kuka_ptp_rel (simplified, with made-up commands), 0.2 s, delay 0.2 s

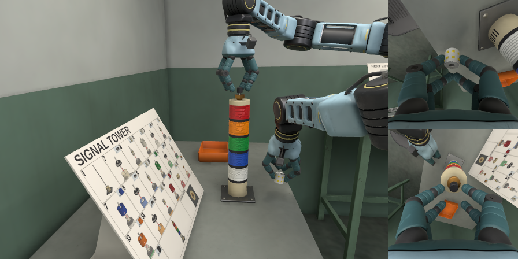R joints 95 30 -79 80 92 -104 28, 531 -139 328, 0 0 -100, 92 39 0, 30, tips 18 -23 131, 19 23 131, -19 23 131, -19 -23 131. L joints 67 11 -93 88 -108 59 60, 402 -119 80, -1 -40 -92, 95 -28 11, 20, tips 19 16 130, 19 -20 131, -19 -6 127, -19 6 127. Torso joints 719. Base. Camera 551 650 407, 13 -96 -25, -99 -13 -2

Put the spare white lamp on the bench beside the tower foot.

R: GRIP(29.8)
L: PTP_REL {A1 -1.34, A2 -1.12, A3 -0.97, A4 -3.37, A5 0.51, A6 -2.83, A7 0.79}
L: GRIP(4.7)
